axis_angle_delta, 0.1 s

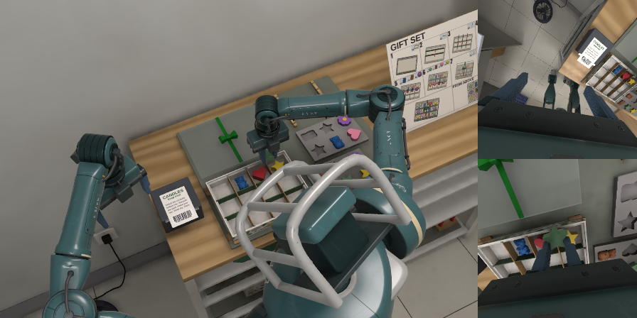R 463 -284 943, 0 0 -100, -35 -94 0, 26. L 477 158 1189, 0 0 -100, 0 -100 0, 110. Base. Camera -156 323 2147, 46 -36 -81, -69 -72 -7

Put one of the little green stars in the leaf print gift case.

right position: 0.9 5.6 0.1; rotation: 0.41 -0.38 0.83 0.2; gripper: 1.6
left position: 0.0 0.0 0.0
